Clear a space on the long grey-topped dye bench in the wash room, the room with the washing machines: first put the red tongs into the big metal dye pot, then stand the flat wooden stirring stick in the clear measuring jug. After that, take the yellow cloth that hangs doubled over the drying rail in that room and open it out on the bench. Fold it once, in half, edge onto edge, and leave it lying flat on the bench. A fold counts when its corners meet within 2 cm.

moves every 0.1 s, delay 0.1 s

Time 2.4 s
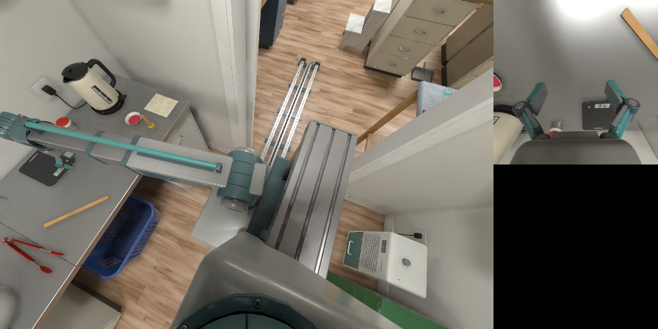C569 R322663322500600500459500409096e346608316

hold
R500497500
R500490500e500490500
R500482500e500482500
R500476500e500476500
R500477500e500477500
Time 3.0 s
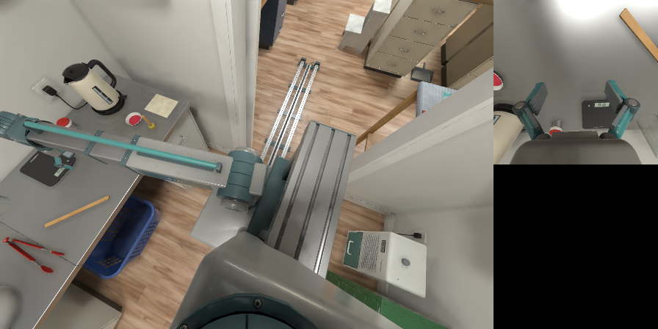C568 R320660320500600500460500409096e344605315

R500484500e500484500
hold
hold
hold
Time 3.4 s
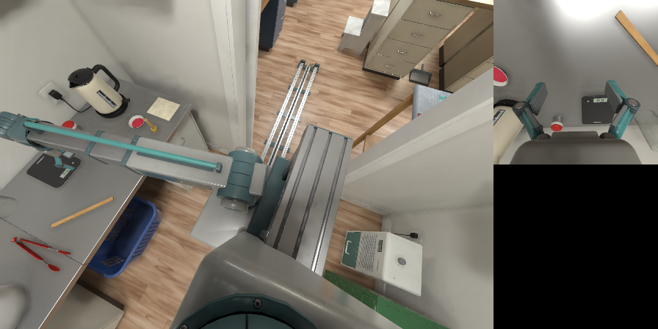C569 R318662321500600500460500409096e342607316

hold
hold
B500504500
B500513500
B500525500
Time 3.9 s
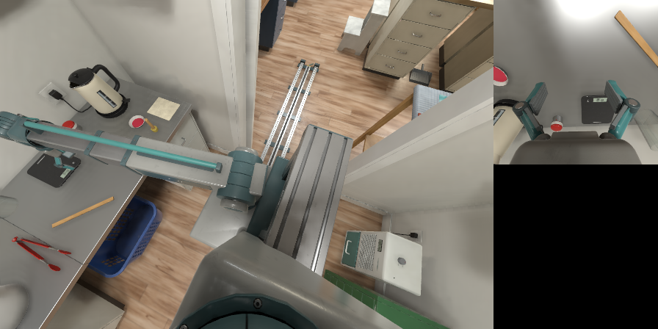C568 R320657320500600500460500408096e344602314

B499536500
B499546501
B499554501
B499561500
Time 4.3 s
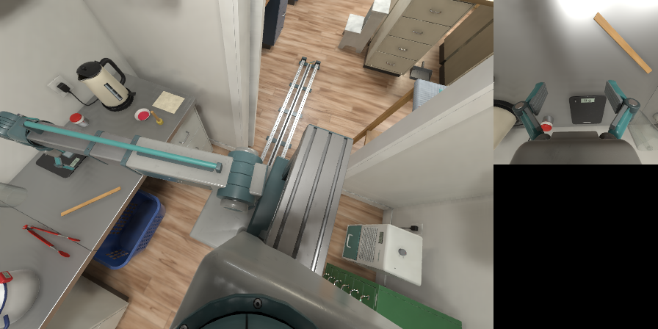C569 R320661323500600500460500408096e346606320

B499566500
B499568501
B499569501
B500568500
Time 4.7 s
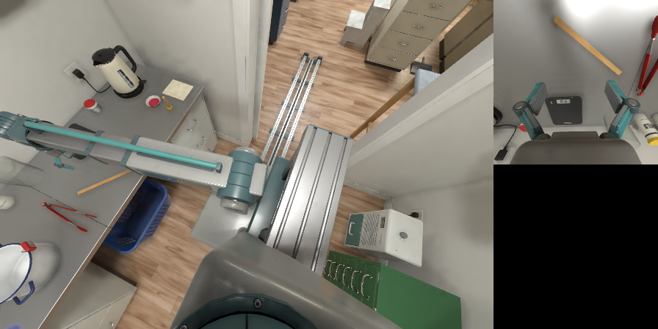C569 R317663314500600500461500408096e343608313

B500566500
B499561501
B499554501
B499545500
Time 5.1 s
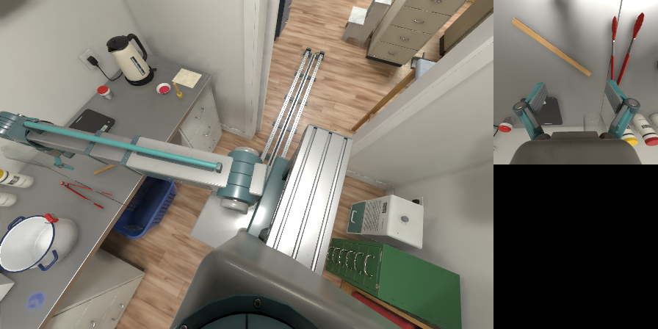C569 R318662317500600500460500408096e343607313

B500536500
B500526500
B500514500
hold
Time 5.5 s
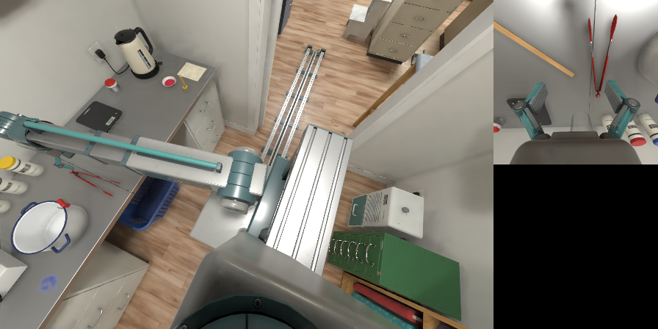C569 R321662320500600500460500408096e345607316

hold
hold
hold
hold
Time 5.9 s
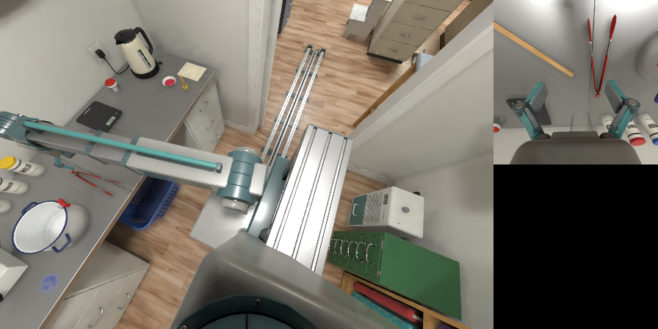C569 R323660323500600500460500409096e347605318

hold
hold
hold
R490498496499499497493
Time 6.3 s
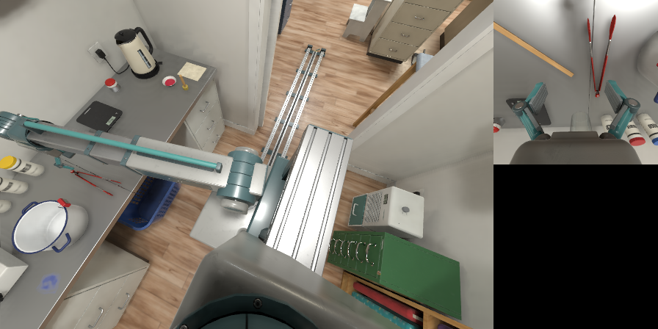C569 R321662321500600500460500408096e346607316

R479496491497498493479
R462494485495496488500
R449494480494495485472
R441501477494495484500
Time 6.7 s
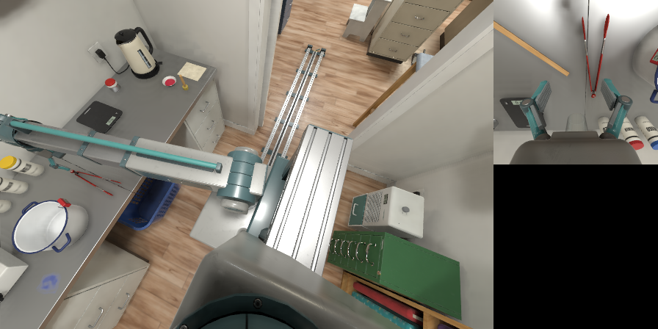C569 R316659321507600497462500408079e339605318

R439512476494495485492
R446529478495497488500
R456541482
R468543487
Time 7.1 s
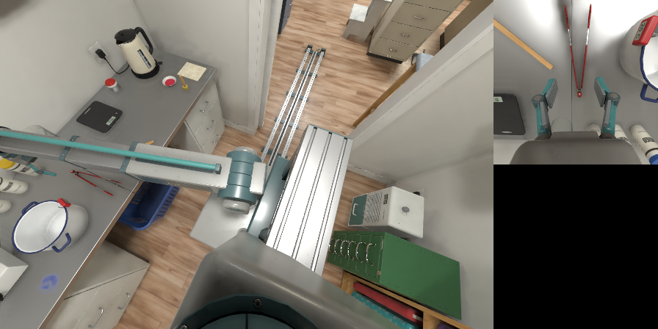C569 R297665311523597492467500406065e311609313

R478536491
R487523494500499500500
hold
hold
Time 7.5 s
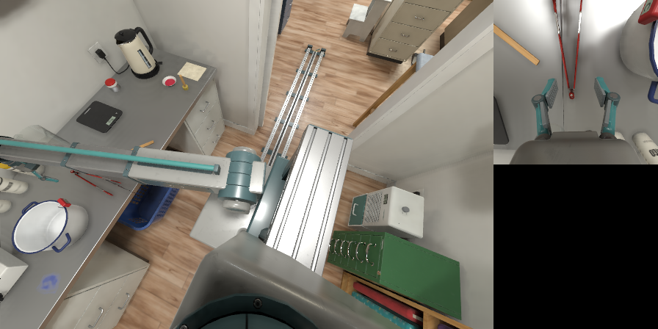C569 R290675309525597491467500405065e301620311

R499501500
hold
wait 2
R505507501500501500497
R510516502500501500492
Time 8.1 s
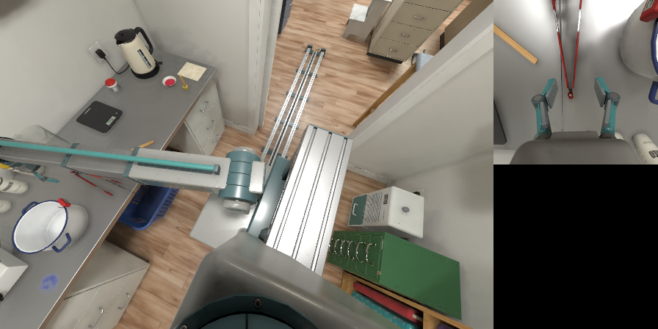C569 R289676308525597492468500405065e300621310

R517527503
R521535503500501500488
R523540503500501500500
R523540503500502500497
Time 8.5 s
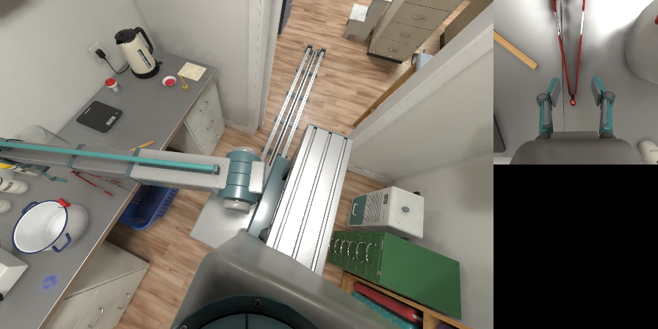C569 R293683309525597491467500406052e304627311

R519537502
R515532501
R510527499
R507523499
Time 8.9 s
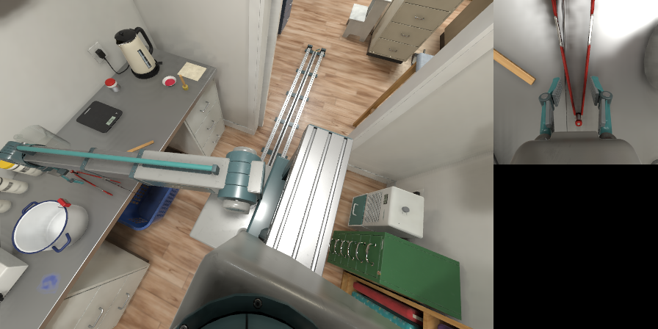C569 R299694310524597491465500406049e310637312

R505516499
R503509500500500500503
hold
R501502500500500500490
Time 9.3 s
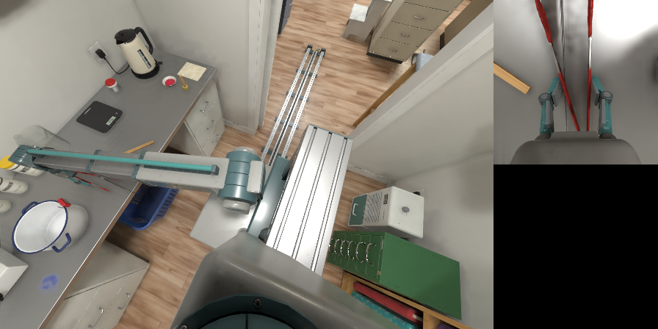C569 R302698312524597491465500406051e313640313

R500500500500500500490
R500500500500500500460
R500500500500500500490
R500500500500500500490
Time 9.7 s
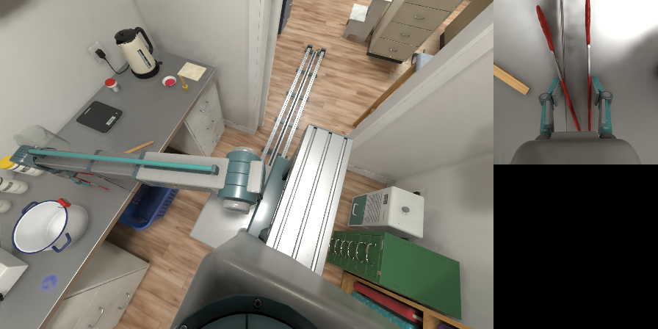C569 R301700309524597491465500406046e312642311

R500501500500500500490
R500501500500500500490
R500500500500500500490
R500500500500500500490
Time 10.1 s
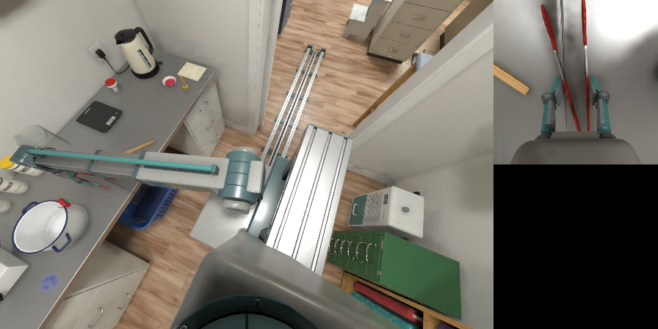C569 R301700309524597491465500406043e312642311

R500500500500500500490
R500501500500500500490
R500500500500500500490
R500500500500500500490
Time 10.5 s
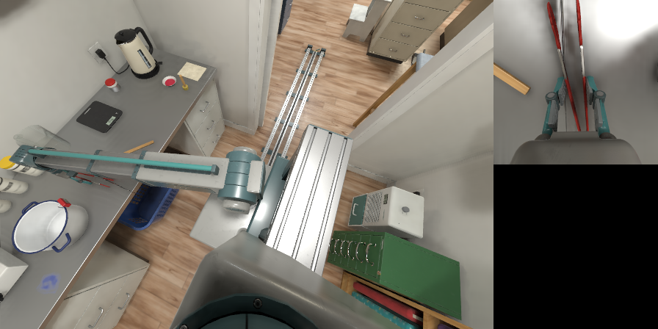C569 R301700309524597491466499406034e312642311

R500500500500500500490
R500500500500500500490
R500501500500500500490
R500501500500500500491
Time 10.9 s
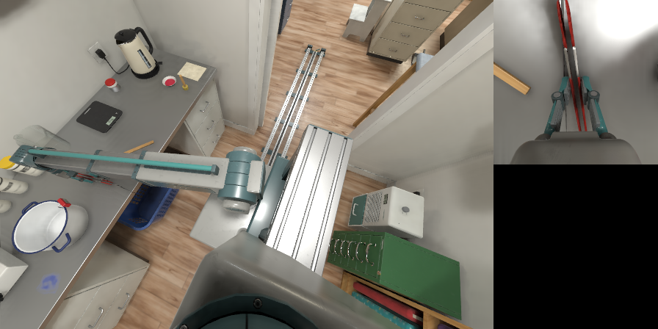C569 R301700309524597491466500406018e312642311

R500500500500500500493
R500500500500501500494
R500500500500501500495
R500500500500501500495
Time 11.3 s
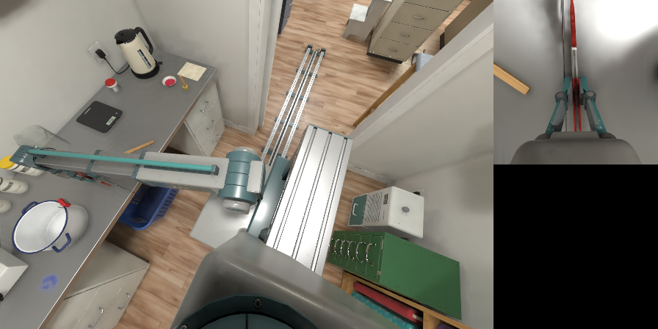C569 R303699312524597491465500406010e313641313

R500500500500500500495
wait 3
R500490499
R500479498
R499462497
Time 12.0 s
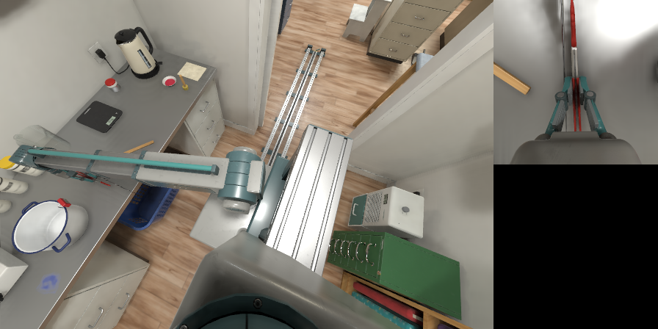C569 R301699309524597491466500406010e312642311

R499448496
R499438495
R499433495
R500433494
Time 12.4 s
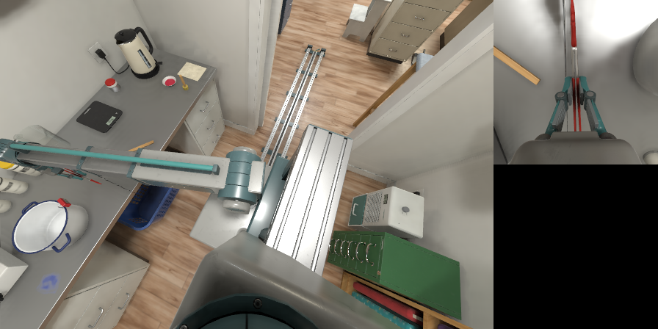C569 R301684308524597491466500406010e312630310

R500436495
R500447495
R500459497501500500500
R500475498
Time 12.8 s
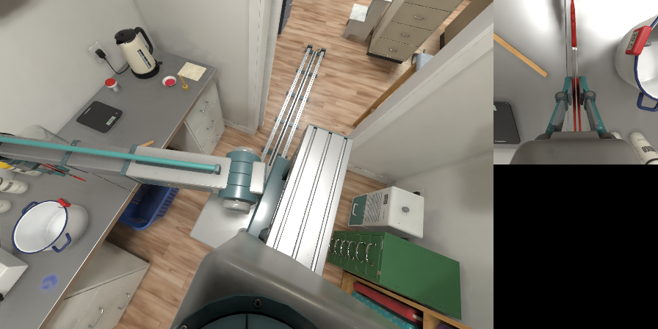C569 R301665307524597491466500406010e312613309

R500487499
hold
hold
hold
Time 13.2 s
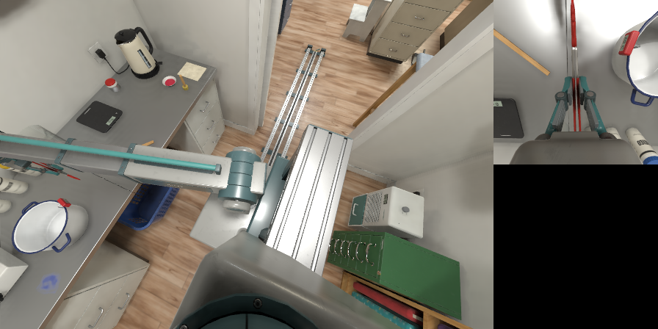C569 R301660306524597492466500406010e312607308

hold
R495498490500500501500
R489497478501500502500
R482495462501500504500
R476494449502500505500
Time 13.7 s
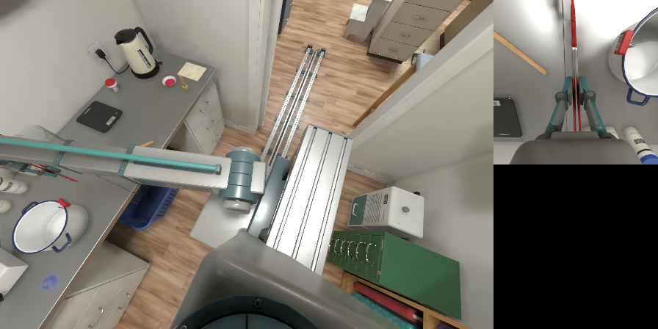C569 R300658305523597492465500406010e312605308

R472492440502500507500
R470492435502500507500
R469491432502500507500
R469491432502500508500
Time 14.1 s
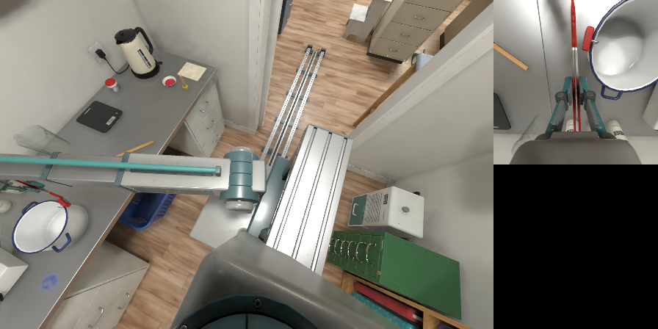C569 R290657282516599495466500406010e306603285

R469492432502500508500
R471495433503500509500
R477507440504500512500
R486521449506500516500
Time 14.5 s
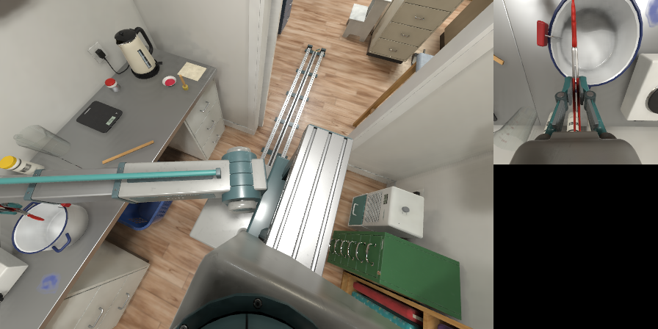C569 R282656264508600497466500406010e302601271

R498537464507500520500
R508546478507500521500
R513549489506500519500
R514546494505499516500
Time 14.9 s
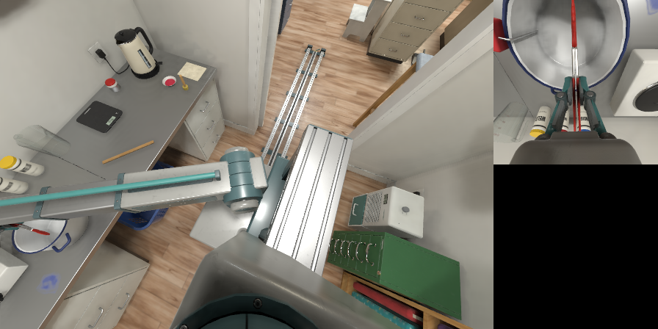C569 R280667253489599504465500406010e309609255

R512541496504499512500
R510535497503499509500
R508530497503500506500
R507526498502500505500
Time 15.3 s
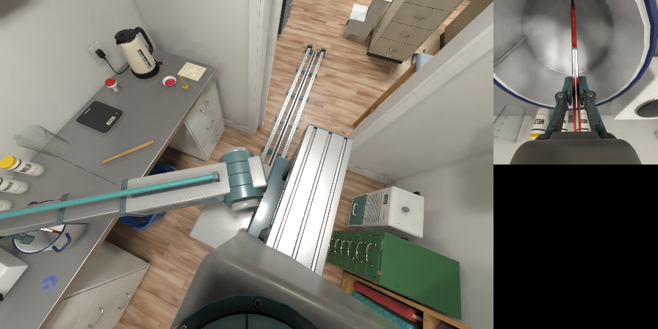C569 R284679251476597508466500406010e321622252

R505518498
hold
hold
R501503500
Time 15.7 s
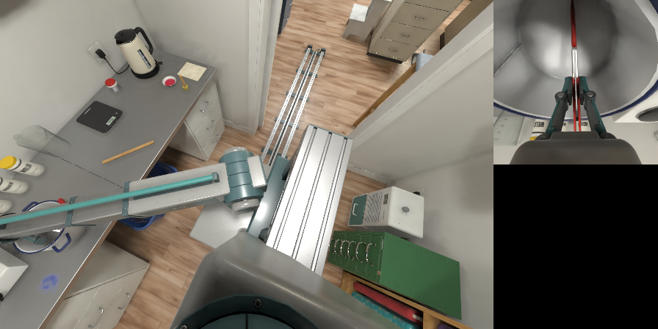C569 R286683253472596510465500406010e326627252

hold
hold
R500500500500500500500
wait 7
R500500500500500500535
hold
hold
hold
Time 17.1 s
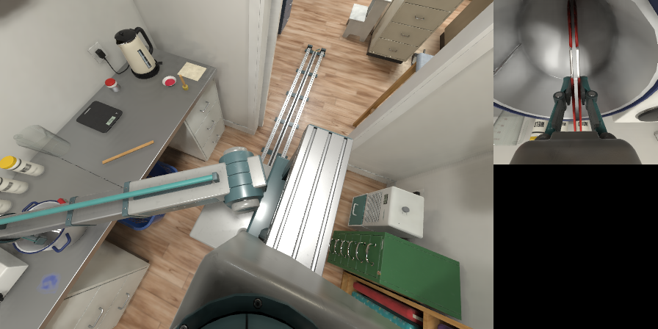C569 R286683253472595510465500406020e326627252

hold
hold
R501498499
R502489499
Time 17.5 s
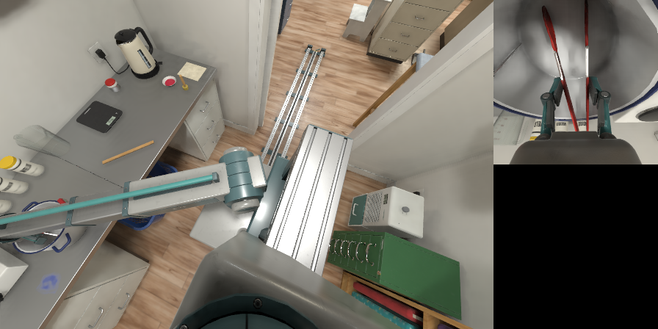C569 R285684251472595510466500406046e325628250

R503477499500500499500
R505459499
R507444500
R511435504500498499500
